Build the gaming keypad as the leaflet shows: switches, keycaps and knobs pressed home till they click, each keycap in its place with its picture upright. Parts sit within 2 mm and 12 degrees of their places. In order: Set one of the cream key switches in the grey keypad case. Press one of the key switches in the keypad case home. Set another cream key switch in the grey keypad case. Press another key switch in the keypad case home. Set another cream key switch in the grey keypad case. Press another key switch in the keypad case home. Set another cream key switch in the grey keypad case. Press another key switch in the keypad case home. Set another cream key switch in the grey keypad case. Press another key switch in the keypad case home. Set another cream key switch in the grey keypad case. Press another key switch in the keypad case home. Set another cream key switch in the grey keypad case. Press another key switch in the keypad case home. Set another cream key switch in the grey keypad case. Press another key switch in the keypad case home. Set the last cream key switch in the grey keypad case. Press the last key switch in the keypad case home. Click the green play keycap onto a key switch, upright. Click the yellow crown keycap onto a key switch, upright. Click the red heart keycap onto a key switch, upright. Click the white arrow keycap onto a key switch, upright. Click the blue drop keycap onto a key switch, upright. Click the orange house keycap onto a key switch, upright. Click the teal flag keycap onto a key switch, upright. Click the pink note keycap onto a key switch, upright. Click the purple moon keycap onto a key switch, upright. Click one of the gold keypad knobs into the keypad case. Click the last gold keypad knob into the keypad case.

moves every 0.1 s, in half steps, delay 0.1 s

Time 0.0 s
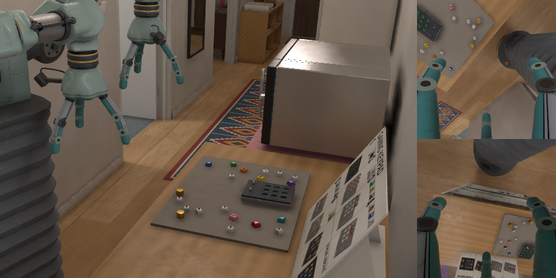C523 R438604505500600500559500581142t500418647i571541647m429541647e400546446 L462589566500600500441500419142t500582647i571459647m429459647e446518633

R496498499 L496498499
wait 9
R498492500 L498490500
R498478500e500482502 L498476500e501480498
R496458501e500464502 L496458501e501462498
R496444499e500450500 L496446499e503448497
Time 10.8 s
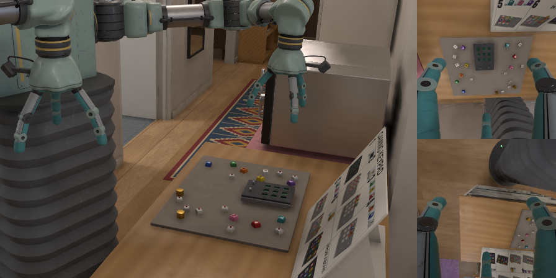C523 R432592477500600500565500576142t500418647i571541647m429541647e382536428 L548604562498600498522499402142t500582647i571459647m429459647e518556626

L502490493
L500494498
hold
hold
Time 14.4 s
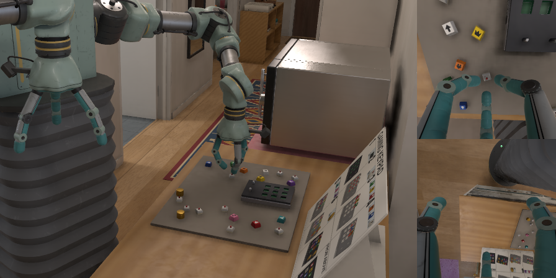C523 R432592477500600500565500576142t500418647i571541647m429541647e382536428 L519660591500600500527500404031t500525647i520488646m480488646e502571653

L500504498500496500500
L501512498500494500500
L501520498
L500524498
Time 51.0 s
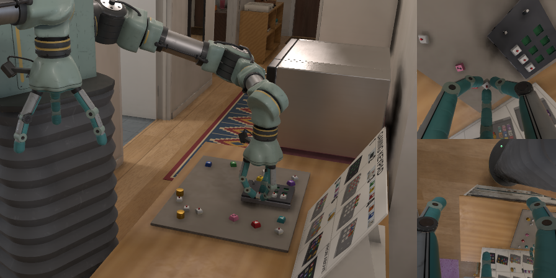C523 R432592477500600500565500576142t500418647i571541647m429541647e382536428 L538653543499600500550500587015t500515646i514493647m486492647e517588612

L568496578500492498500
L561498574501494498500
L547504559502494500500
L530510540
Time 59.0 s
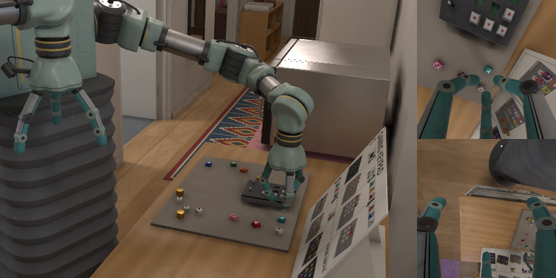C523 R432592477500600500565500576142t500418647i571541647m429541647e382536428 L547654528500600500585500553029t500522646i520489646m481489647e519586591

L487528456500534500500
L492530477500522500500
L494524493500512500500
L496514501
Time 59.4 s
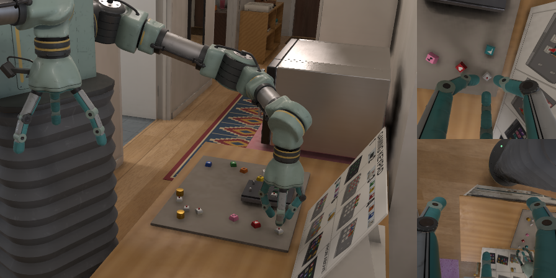C523 R432592477500600500565500576142t500418647i571541647m429541647e382536428 L545659520500600501594500535029t500522646i520489646m481489647e517589584

hold
L499498502
hold
hold
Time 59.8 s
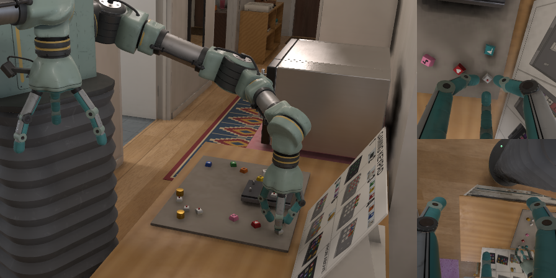C523 R432592477500600500565500576142t500418647i571541647m429541647e382536428 L545661520500600501594500534029t500522646i520489646m481489647e517589584

hold
L498506500500496498500
L498514500500492498500
L498522499
L498522499m500501500
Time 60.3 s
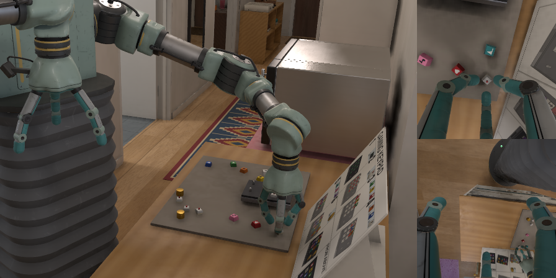C523 R432592477500600500565500576142t500418647i571541647m429541647e382536428 L546663520500600500593500537029t500522646i520489646m481489647e517590584

L496516499t500497499i496502498m505503498
L496510501t500498500i498501500m501501500
Lt500498499i496502499m504502498
Lt500498499m503502499
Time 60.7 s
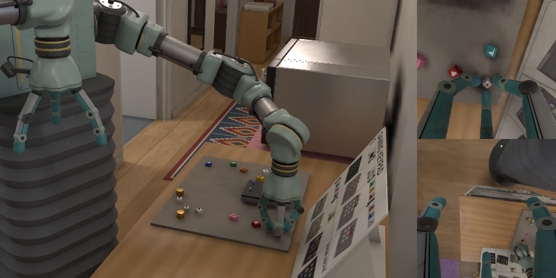C523 R432592477500600500565500576142t500418647i571541647m429541647e382536428 L545666520500600500593500537023t500520646i517490646m483490646e516592583

Lt500500501i501500501m499499501
L499498502t500498501i498501501m502501501
Lt500498501m502501501
Lt500496500i496502500m504502500
L498498500t500495500i496502500m504502500
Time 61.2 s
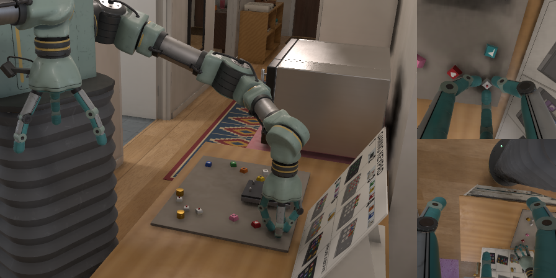C523 R432592477500600500565500576142t500418647i571541647m429541647e382536428 L546666520500600500593499537018t500518646i515491647m486492646e516592583

Lt500499500i496502500m500501500
Lt500498499i496502498m504503498
Lt500498498
Lt500497498
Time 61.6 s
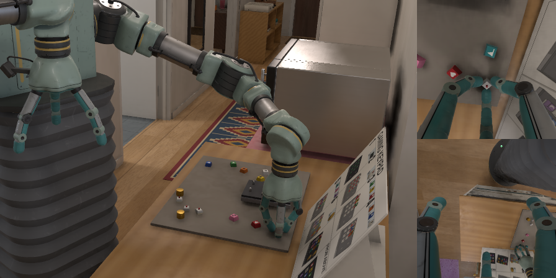C523 R432592477500600500565500576142t500418647i571541647m429541647e382536428 L546666520500600500593499537016t500517647i513492647m486492647e516592583

hold
hold
hold
hold
hold
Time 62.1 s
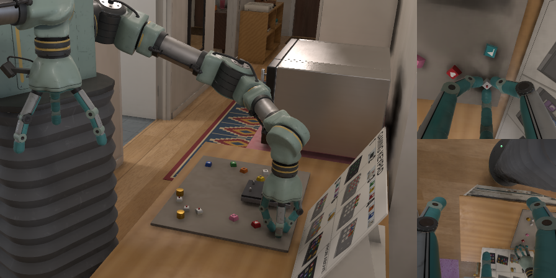C523 R432592477500600500565500576142t500418647i571541647m429541647e382536428 L546666520500600500593499537015t500517646i513492646m487493647e516592583

L497498503
hold
hold
L499498502
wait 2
L498492500
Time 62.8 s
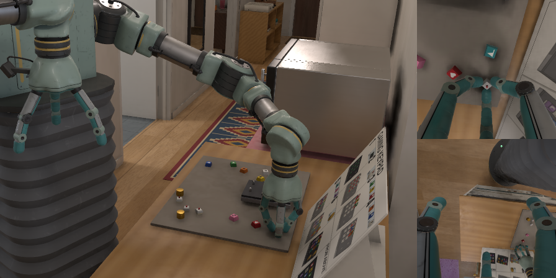C523 R432592477500600500565500576142t500418647i571541647m429541647e382536428 L546666520500600500593499537015t500516646i513492646m487492647e516592583

L498486500
L498476500500498500500
L499468504500496500500
L499454515500488500500
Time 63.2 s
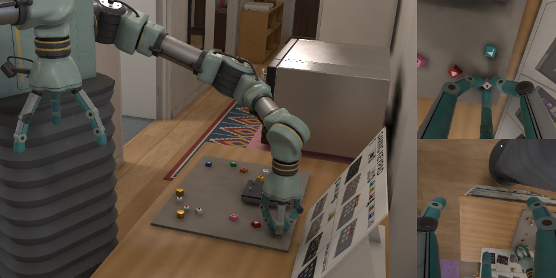C523 R432592477500600500565500576142t500418647i571541647m429541647e382536428 L546664520500600500593499538015t500516646i513492646m487492647e516591583

L501446529500482500500
L502446553498474500500
L502456576498468500500
L502472594500464502500
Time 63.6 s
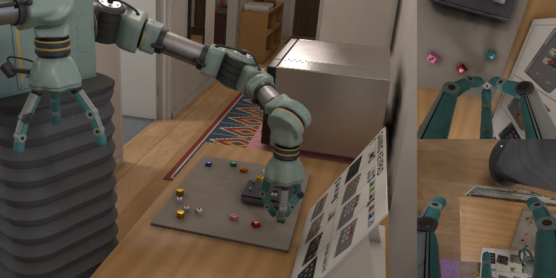C523 R432592477500600500565500576142t500418647i571541647m429541647e382536428 L546655526501600500587500549015t500516646i513492646m487492647e519587594

L501488600500464502500
L502496604500466502500
L502496604500466500500
L502494602500466500500
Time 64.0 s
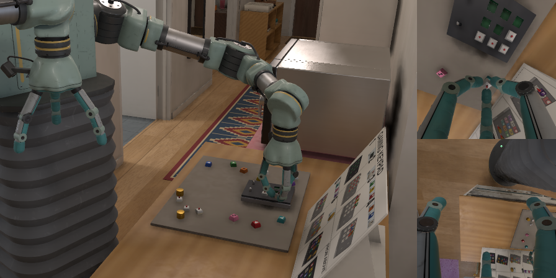C523 R432592477500600500565500576142t500418647i571541647m429541647e382536428 L547653542500600500575500566015t500516646i513492646m487492647e518586607

L502496596500466500500
L501504574500468500500m505502497
L499510549500474500500
L497514523502482501500
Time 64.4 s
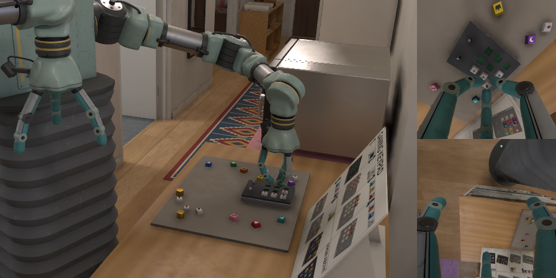C523 R432592477500600500565500576142t500418647i571541647m429541647e382536428 L548654561500600500558500582015t500516646i513492646m487492646e515585624

L498516509
L498516500
L498514499
L496508501500500498500
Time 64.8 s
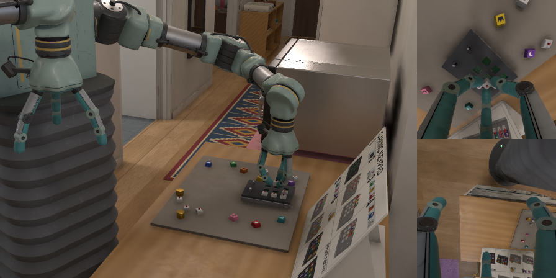C523 R432592477500600500565500576142t500418647i571541647m429541647e382536428 L548657563499600501553500585015t500516646i514492646m487492646e514586624

L496504501
hold
hold
hold
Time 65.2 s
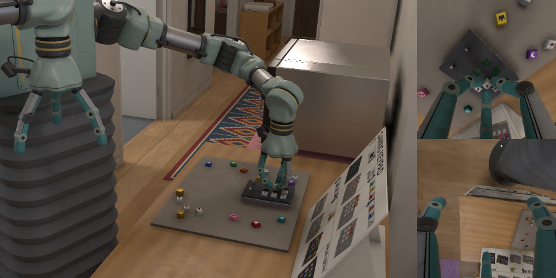C523 R432592477500600500565500576142t500418647i571541647m429541647e382536428 L548658563500600500553500585015t500516646i514492646m487492646e514587624

hold
hold
L498496499
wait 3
L498498499500492500500m504503498
L498502499500484500500
L498506499
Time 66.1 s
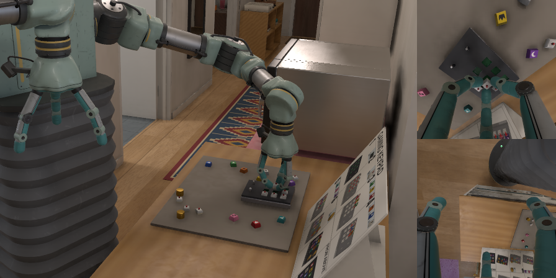C523 R432592477500600500565500576142t500418647i571541647m429541647e382536428 L548658563500600500551500586015t500516646i514492646m487492646e514587623

L496506501
L496504501
L496504501
L498502500
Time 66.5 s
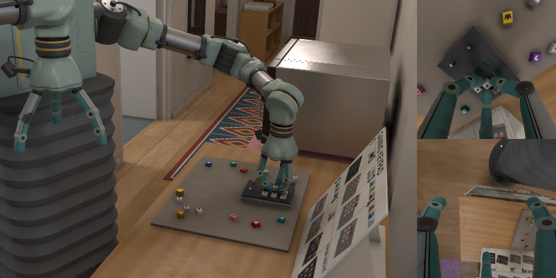C523 R432592477500600500565500576142t500418647i571541647m429541647e382536428 L548660563500600501547500588015t500516646i514492646m487492646e514588623

hold
L498498500
hold
hold
L496500499t500495498i493504496m506505497
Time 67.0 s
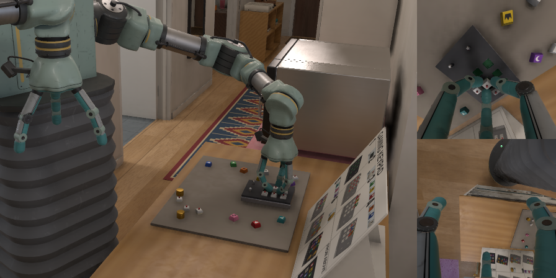C523 R432592477500600500565500576142t500418647i571541647m429541647e382536428 L548661563500600500547500588015t500516646i514492646m487492646e514589623

L496504499m507505497
L498504500
L498502500t500496498i495503498m506503497
Lt500499499i498501499m502501499
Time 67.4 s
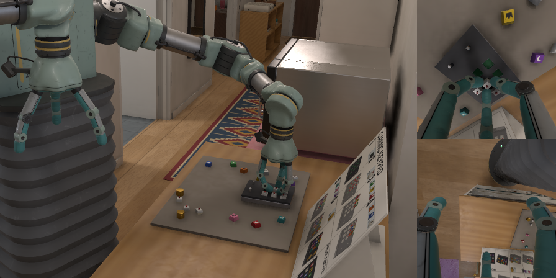C523 R432592477500600500565500576142t500418647i571541647m429541647e382536428 L548661563500600500547500588014t500516646i513493646m487493646e514589623

Lt500501500i501499500m499500500
L496498501t500502500i501499500m498499500
L496492501t500501500
L497482503t500502500i501499500m498499500
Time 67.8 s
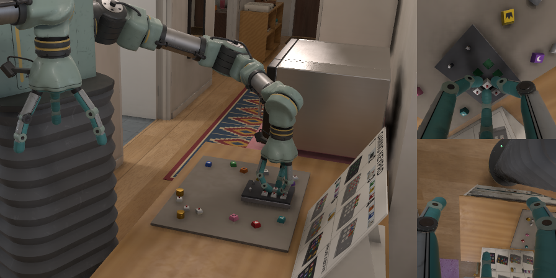C523 R432592477500600500565500576142t500418647i571541647m429541647e382536428 L548661563500600501547500588018t500518646i514492646m486492646e514589623

L497474505t500502500i502499500m497499500
L497478505i502499500m497499500
Li503498500m498498500
Lt500501501i502498501
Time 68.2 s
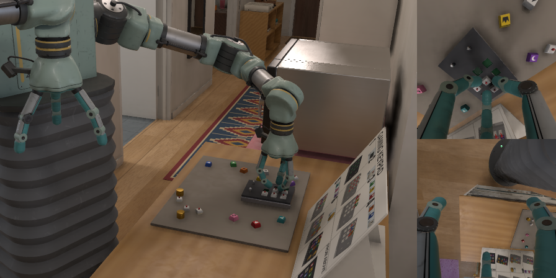C523 R432592477500600500565500576142t500418647i571541647m429541647e382536428 L548658563500600500547500588022t500520646i516491646m483491646e514587624

Lm499499501
hold
Lt500496500i497502500m502501501
L496498499t500494500i496503500m504502500
L496500499i495503500m505503500
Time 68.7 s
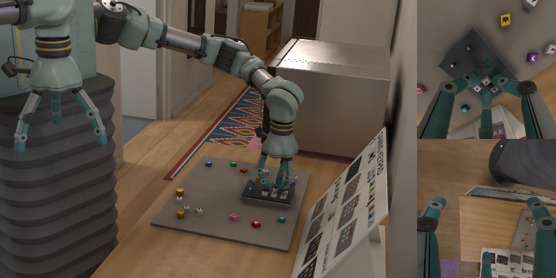C523 R432592477500600500565500576142t500418647i571541647m429541647e382536428 L548658563500600500547500588020t500517647i516491647m484491647e514587624

L496502499t500495500i495503500m505503500
L498504499t500495500i495503500m505503500
L498506499t500495500i495503500m505503500
L498508500t500495500i495503500m505503500
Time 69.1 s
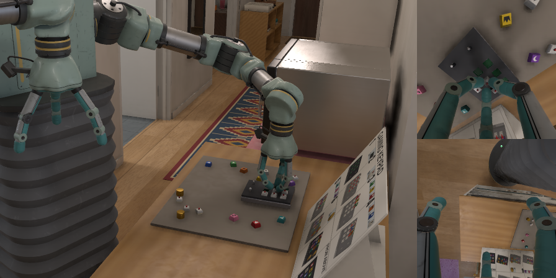C523 R432592477500600500565500576142t500418647i571541647m429541647e382536428 L548660563500600500547500588007t500511647i510494647m489494647e514588624

L498506500t500494500i495503500m505503500
L497506503t500494499i499501499m501501499
Lt500497498i495503497m505503497
Lt500495496i491505494m509505494
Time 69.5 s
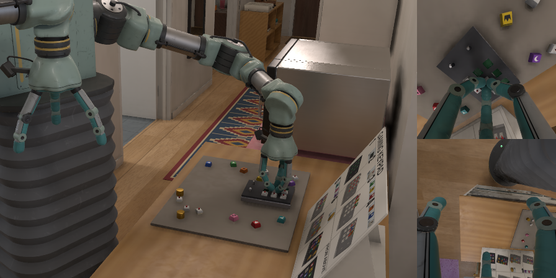C523 R432592477500600500565500576142t500418647i571541647m429541647e382536428 L548660563500600500547500588004t500508647i509495647m491494647e514588624

L496506501m509506495
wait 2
L496498501i492504496m508504496
L497488503500498500500t500499499i496501498m504502498
L503474512t500510500i508495499m493496499
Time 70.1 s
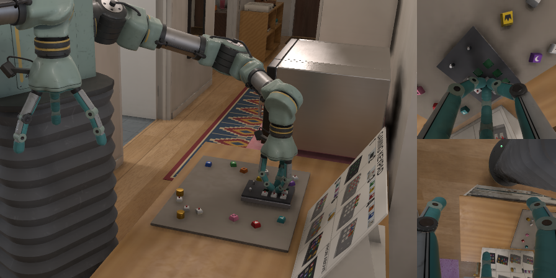C523 R432592477500600500565500576142t500418647i571541647m429541647e382536428 L548660563500600500547500588003t500509646i508496647m491495647e514588624

L512462526500496500500t500514501i512493500m489493500
L524460548500496500500
L534470566500496500500t500506500i507496501
L546482581500496500500
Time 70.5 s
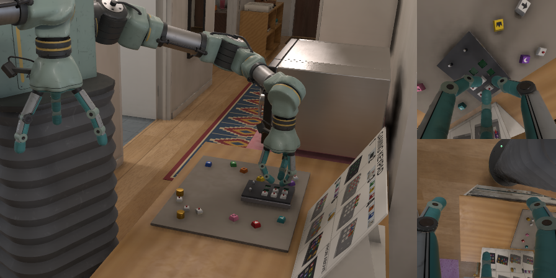C523 R432592477500600500565500576142t500418647i571541647m429541647e382536428 L551655569500600500545500590025t500521647i518490646m482489647e513584629

L552494588500494500500
L552504588500494500500
L548512581
L536520563500496500500
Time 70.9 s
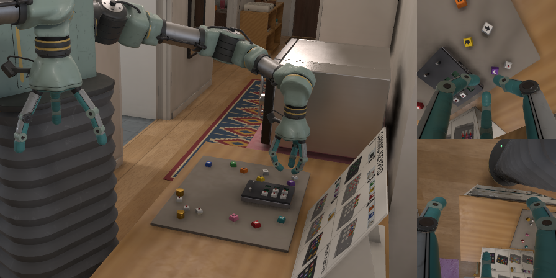C523 R432592477500600500565500576142t500418647i571541647m429541647e382536428 L561654584499600500542500591029t500522646i519489647m481488647e512582634

L522528542
L509528520
L500522508501498498500
L496510501
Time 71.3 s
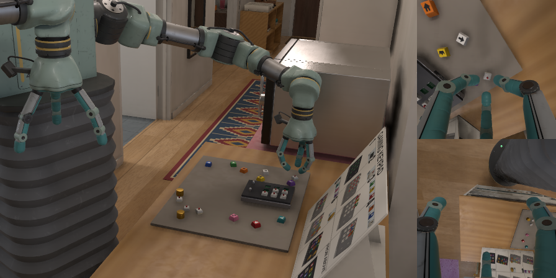C523 R432592477500600500565500576142t500418647i571541647m429541647e382536428 L566660592499600500540500591029t500522646i519489647m481488647e511584634

hold
hold
hold
L498506500500498500500
L498516500500494500500
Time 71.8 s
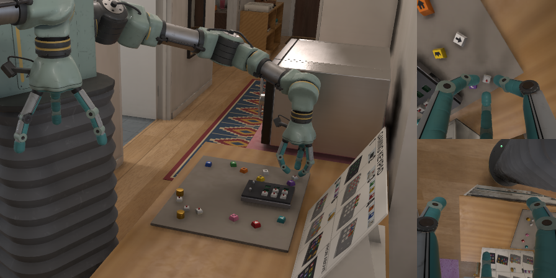C523 R432592477500600500565500576142t500418647i571541647m429541647e382536428 L566661592500600500540500592029t500522646i519489647m481488647e511584634

L498522500
L498520500i499500500m501501500
L498516499t500497499i495503498m505503498
L498510499t500498500i498501500m502501500
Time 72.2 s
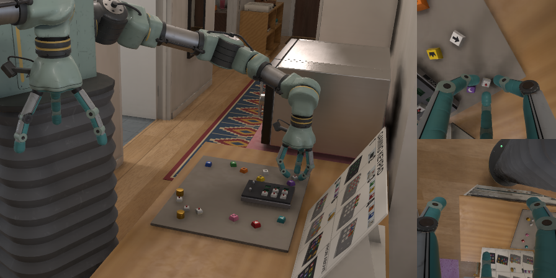C523 R432592477500600500565500576142t500418647i571541647m429541647e382536428 L566665592500600500537500593028t500522646i519489647m481489647e511586632

Lt500497499i496502498m504502498
Lt500501501i501499501m499500501
Lt500500501
Lt500497501i498501501m502502501
Lt500495500i497502500m504502500
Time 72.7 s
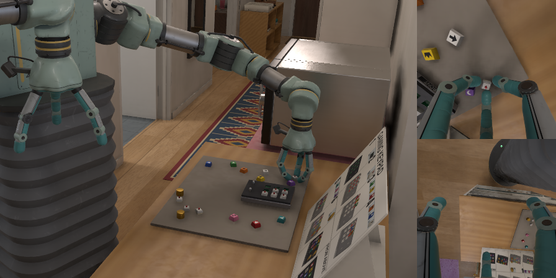C523 R432592477500600500565500576142t500418647i571541647m429541647e382536428 L566666592500600500537500593024t500521647i517490646m483490647e511587632

Lt500494500i496503500m505503500
L496498501t500494500i496503500m505503500
Lt500499499i499501499m502501499
Lt500497497i496503497m505503497
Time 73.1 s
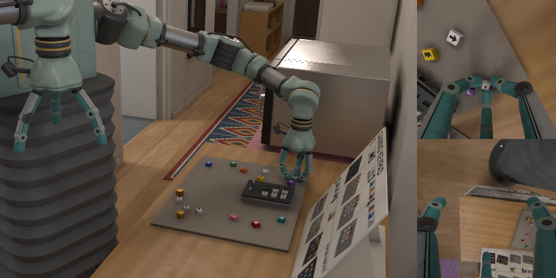C523 R432592477500600500565500576142t500418647i571541647m429541647e382536428 L566666592500600500537500593016t500516648i514492647m486492648e511587632

hold
Lt500496498i496502498m504502498
Lm503502498
hold
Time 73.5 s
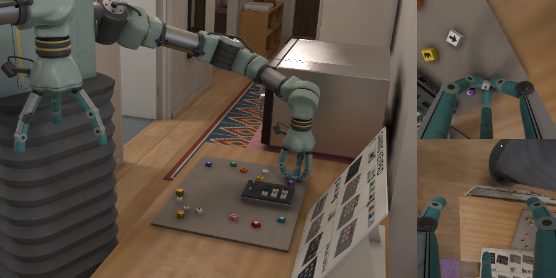C523 R432592477500600500565500576142t500418647i571541647m429541647e382536428 L566667592500600500537500593015t500516646i514492646m487493646e511587632

hold
L498490499
L498484499
L498474499500502500500
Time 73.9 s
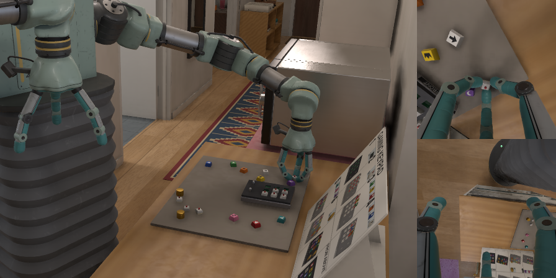C523 R432592477500600500565500576142t500418647i571541647m429541647e382536428 L566666592500600500537500593015t500516646i514492646m487492646e511587632

L496466499500508500500
L493452496500526500500
L487444491500546500500
L479448480500564500500
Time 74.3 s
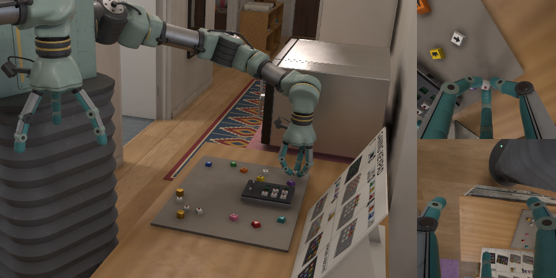C523 R432592477500600500565500576142t500418647i571541647m429541647e382536428 L566660591500600500546500589015t500516646i514492646m487492646e511583634

L471458472500574500500
L464476463500580500500
L464486459500580500500
L462494460500580500500
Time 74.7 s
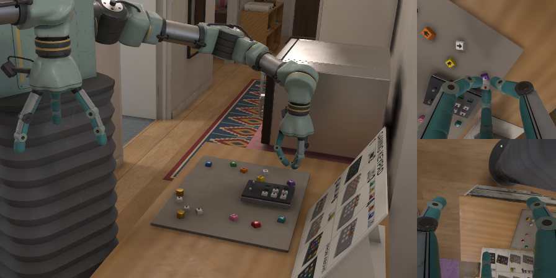C523 R432592477500600500565500576142t500418647i571541647m429541647e382536428 L562653587500600500578500563015t500516646i514492646m487492646e512580635

L462496460498580500500
L462496460498582500500
L462496460500582500500
L464496459500582500500
